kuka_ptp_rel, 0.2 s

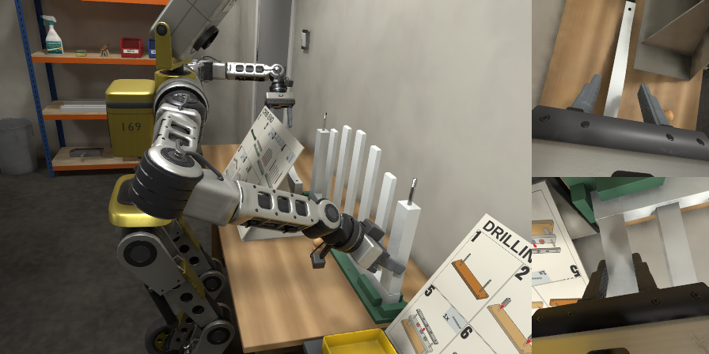R joints 80 99 -104 114 -146 18 54, 455 -458 123, 83 2 -55, -2 100 0, 35. L joints 79 76 -79 90 -58 82 -78, 425 339 171, 1 -58 -82, -100 -1 0, 56. Torso joints 393. Base. Camera 43 -1019 588, 22 88 -41, 98 -21 5

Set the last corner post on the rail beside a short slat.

R: PTP_REL {A1 -0.08, A2 0.26, A3 0.23, A4 0.13, A5 0.43, A6 -0.33, A7 -0.40}
R: GRIP(31.3)
L: PTP_REL {A1 -0.01, A2 0.07, A3 0.01, A4 0.04, A5 0.03, A6 -0.01, A7 -0.04}
